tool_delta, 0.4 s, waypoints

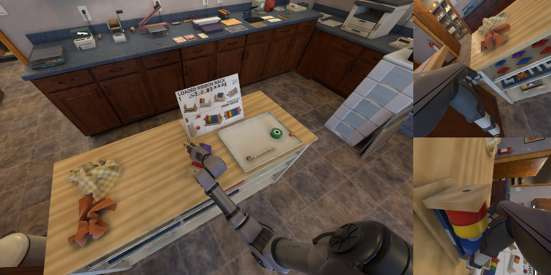R -28 717 448, 19 69 70, -97 0 26, 91, tips 15 -6 124, 25 99 125, 5 100 125, -20 145 97, -44 122 86. L -426 721 -200, 0 100 0, 67 0 -74, 96, tips 15 12 123, 26 -105 124, 5 -106 125, -16 -106 122, -40 -102 103. Base. Head -42 52. Camera 786, 0 79 61, 100 0 0

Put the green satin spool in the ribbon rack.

R491498492500500500501t500500500i500500500m500500500r500501499l500500500 L500500501 B500500500
